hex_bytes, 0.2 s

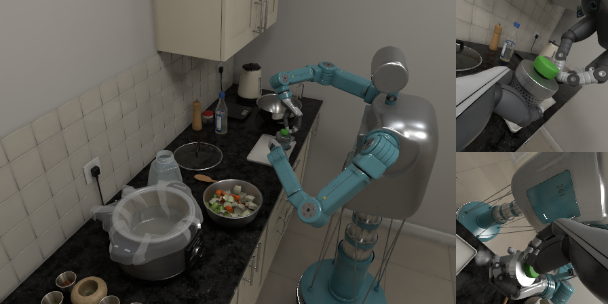R 294 812 1426, -26 92 -29, 88 10 -46, 0, tips 18 45 120, 20 55 123, 5 60 123. L 294 890 1420, 69 39 61, 68 -5 -74, 21, tips 19 -33 121, 20 -72 123, 5 -65 124. Base. Camera 1947, 2 55 84, 100 -3 0

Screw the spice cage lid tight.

80080F7FA7E9800C63FFF7FC7F1801800800800800800800800800800800800800EF87EB80C80E800800800800800800800800800
